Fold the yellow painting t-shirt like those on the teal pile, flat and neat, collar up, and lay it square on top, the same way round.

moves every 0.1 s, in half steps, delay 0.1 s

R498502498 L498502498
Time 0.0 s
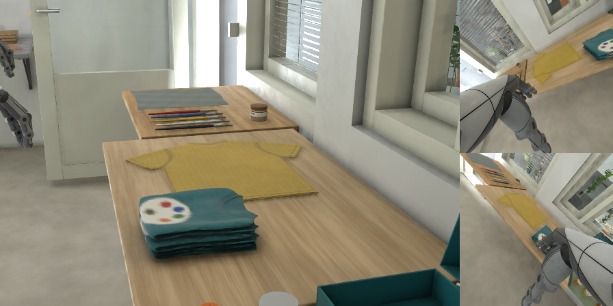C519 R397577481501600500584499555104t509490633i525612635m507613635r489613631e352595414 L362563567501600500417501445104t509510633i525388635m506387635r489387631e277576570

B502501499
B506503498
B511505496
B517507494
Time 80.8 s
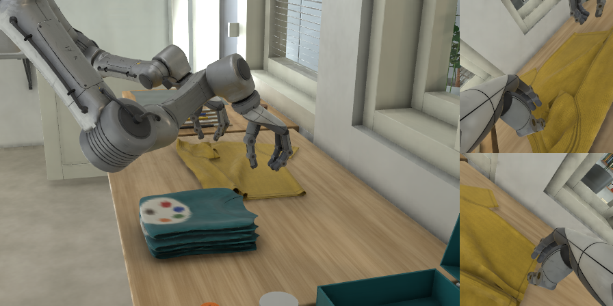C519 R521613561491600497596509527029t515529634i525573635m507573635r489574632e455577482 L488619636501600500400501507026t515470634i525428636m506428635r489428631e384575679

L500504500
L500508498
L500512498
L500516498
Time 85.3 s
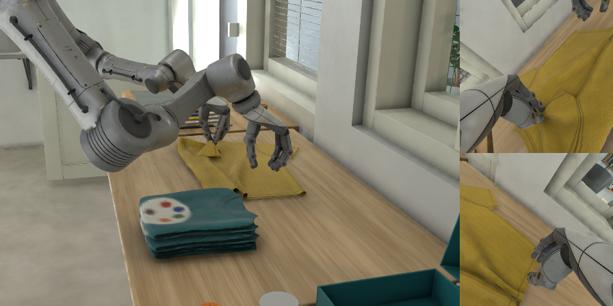C519 R521613561491600497596509527029t515529634i525573635m507573635r489574632e455577482 L493622635501600500400501507000t517460635i528448635m506447636r489449631e389575677

L519496497t503476491
L516498499t503476491
L512500498t503476491
L506502499t503476491
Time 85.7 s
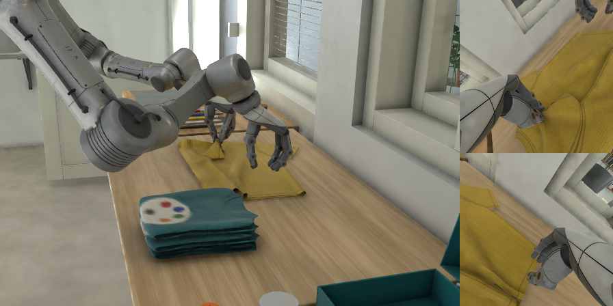C519 R521613561491600497596509527029t515529634i525573635m507573635r489574632e455577482 L497621635501600500400501507000t517460635i526447635m506447636r489449631e392574676

L502502500t503476491
Lt503476491
Lt503476491
Lt503476491
Lt503476491
L500506498t503476491
L502508498t503476491
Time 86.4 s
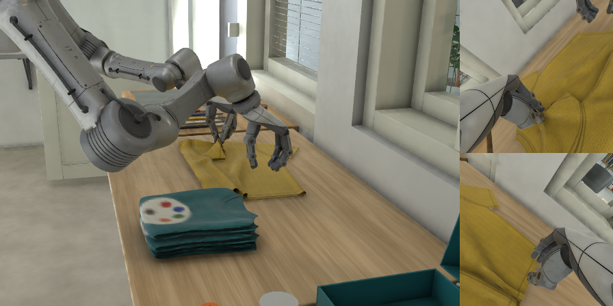C519 R521613561491600497596509527029t515529634i525573635m507573635r489574632e455577482 L497621635501600500400501507000t517460635i526447635m506447636r489449631e392574676

L504512499t503476491
L506512499t503476491
L506512499t503476491
L504510501t503476491
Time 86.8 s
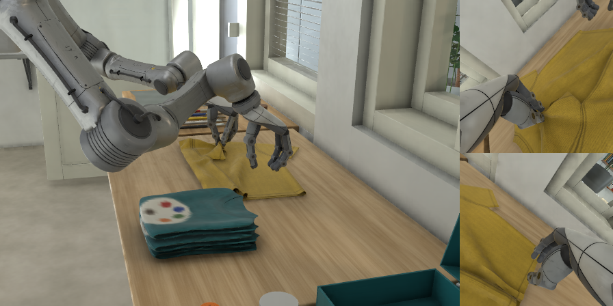C519 R521613561491600497596509527029t515529634i525573635m507573635r489574632e455577482 L498624635501600500400501507000t517460635i526447635m506447636r489449631e393575675

L502506500t503476491
Lt503476491
Lt503476491
Lt503476491
Lt503476491
Lt502484494i497505498m500500498r500495501
Lt500500498i500490502m500488500r500489500
Lt498510499i499482501m500482500r500476502
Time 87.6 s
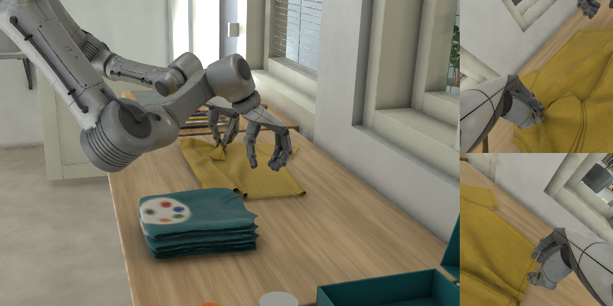C519 R521613561491600497596509527029t515529634i525573635m507573635r489574632e455577482 L499624635501600500400501507000t517460635i526446636m506446635r489446632e393575675

Lt498513499i500480499m500483500r500483499
Li499485498m500489500r500489499
Lt499505500i500493499m500496500
Li500499500
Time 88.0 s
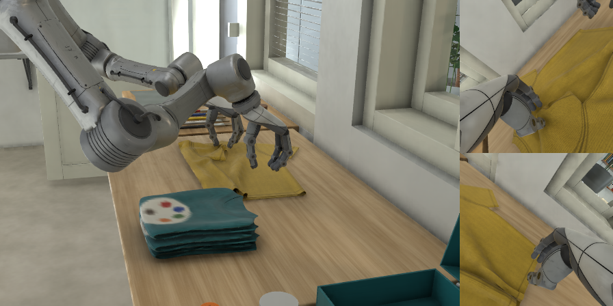C519 R521613561491600497596509527029t515529634i525573635m507573635r489574632e455577482 L499624635501600500400501507027t515471634i525428635m506428635r489427631e393575675

hold
hold
L500500500
L502494500500498500500
L502486500500496502500
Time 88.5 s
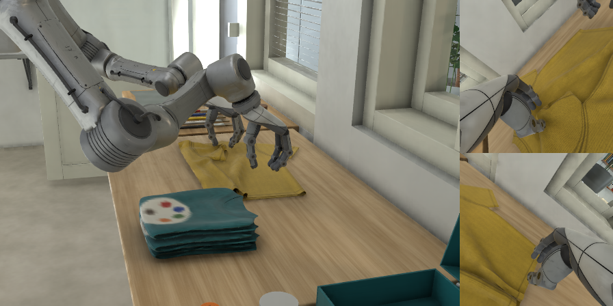C519 R521613561491600497596509527029t515529634i525573635m507573635r489574632e455577482 L499624635501600500400501507029t515472634i525427635m506427635r489426631e393575675

L504478501499492504500
L506474501499490504500
L510472502499490506500
L513470504499488506500
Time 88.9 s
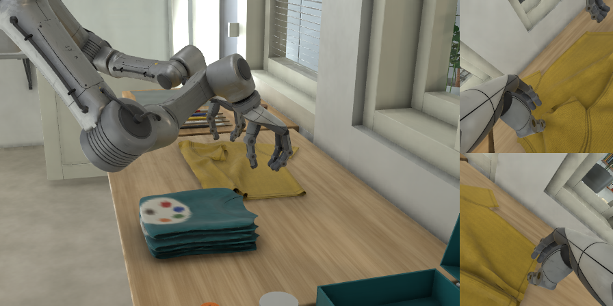C519 R521613561491600497596509527029t515529634i525573635m507573635r489574632e455577482 L500618635498600499400498500029t515472634i525427635m506427635r489426631e396574675

L517470505501486506500
L521472506501486508500
L523476508501488508500
L525478508499488506500
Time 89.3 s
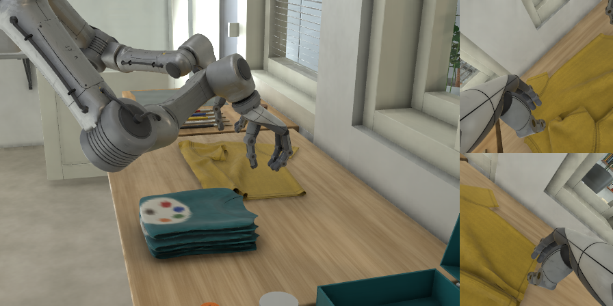C519 R521613561491600497596509527029t515529634i525573635m507573635r489574632e455577482 L504612637492600499401492490029t515472634i525427635m506427635r489426631e403571674

L525484510499488506500
L525488510501490506500
L521492508501492504500
L517492507500494502500
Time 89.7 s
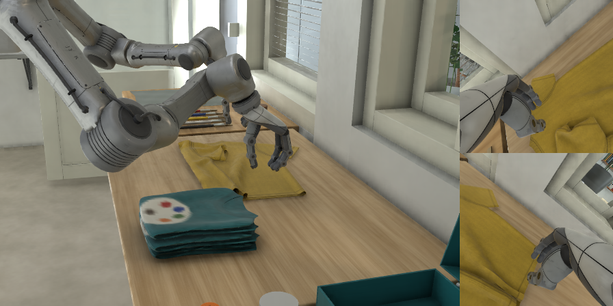C519 R521613561491600497596509527029t515529634i525573635m507573635r489574632e455577482 L509609639488599498402488483029t515472634i525427635m506427635r489426631e408569672

hold
L502500500
L500502500
hold
B501500500
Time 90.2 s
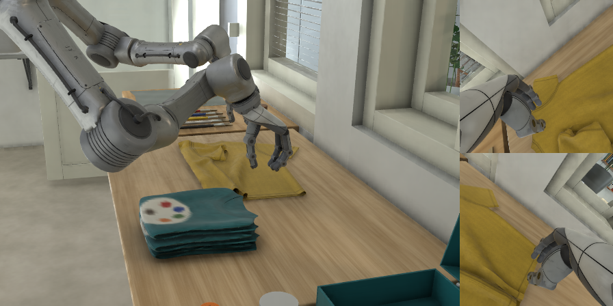C519 R521613561491600497596509527029t515529634i525573635m507573635r489574632e455577482 L511608639488599497403487481029t515472634i525427635m506427635r489426631e411568671

B507500500
B518500500
B527500500
B528500500
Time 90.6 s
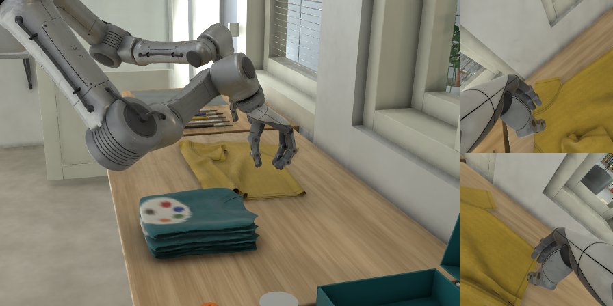C519 R527613563492600497596509527029t515529634i525573635m507573635r489574632e461577484 L517608641488599497403488481029t515472634i525427635m506427635r489426631e417568673

B522500500
hold
hold
hold
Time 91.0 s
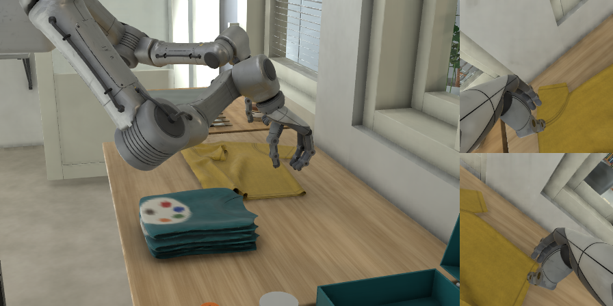C519 R533613564491600497596509527029t515529634i525573635m507573635r489574632e466577485 L523609643488599497403487481029t515472634i525427635m506427635r489426631e422568675

hold
hold
hold
hold
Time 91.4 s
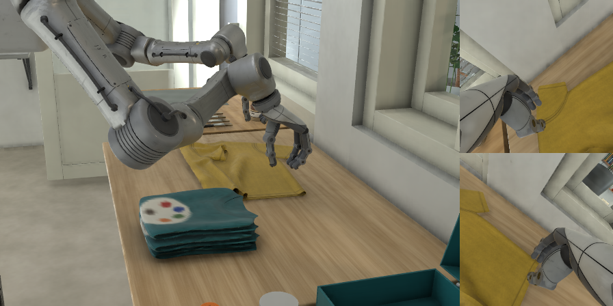C519 R533613564491600497596509527029t515529634i525573635m507573635r489574632e466577485 L523608643488599497403487481029t515472634i525427635m506427635r489426631e422568675

hold
hold
hold
R504504501 L510504500500504498500
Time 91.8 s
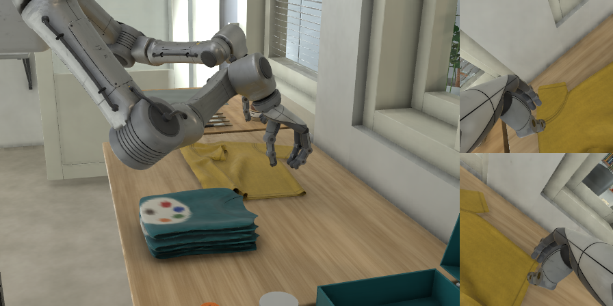C519 R533613564491600497596509527029t515529634i525573635m507573635r489574632e467577485 L522608643488599497403487481029t515472634i525427635m506427635r489426631e422568675

R508504501500500498500 L522504500500508498500
R510504500501502496500 L530506501501510496500
R512506500 L536506502499512494500
R514508502501504496500 L540506503499514494500
